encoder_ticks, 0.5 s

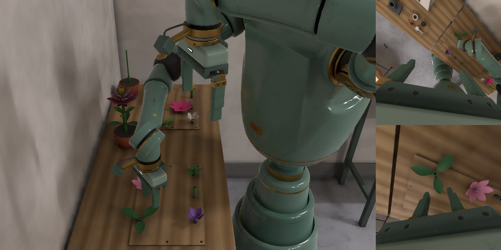R joints 69 2 -88 61 -141 93 23, 494 6 82, 0 0 -100, 16 -99 0, 42. L joints 137 37 -111 98 160 -112 93, 436 180 487, 0 0 -100, 0 -100 0, 110. Torso joints 383. Base. Camera 736 739 858, -36 -74 -56, -90 43 1
2834,2074,1043,2741,442,3108,2314,42,3611,2463,790,3167,3870,770,3106,110,383,0,0,2048

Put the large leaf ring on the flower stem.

2822,2059,1040,2705,444,3090,2297,42,3611,2464,790,3167,3870,770,3106,110,383,0,0,2048
